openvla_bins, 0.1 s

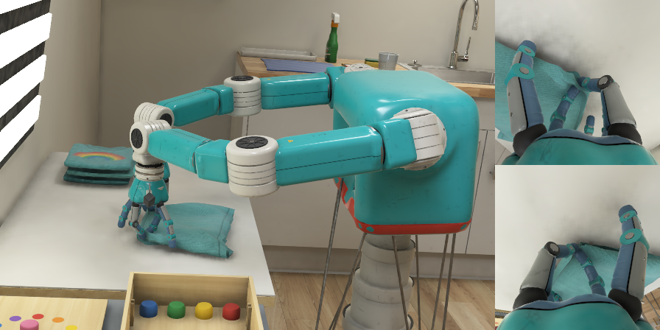R -229 101 1676, -8 96 28, 96 16 -24, 0, tips 0 -7 121, 75 0 122, 0 3 118, -85 0 118. L -217 147 1531, -9 96 27, -60 17 -78, 0, tips 0 10 121, 75 0 122, 0 -3 117, -76 0 122. Base. Camera 1343, 8 -96 -28

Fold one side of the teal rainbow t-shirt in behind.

128 128 128 128 128 128 0 128 116 135 133 128 125 128 142 138 126 128 126 128 128 128 128 128 128 0 128 139 134 134 128 125 128 114 137 123 128 125 128 128 128
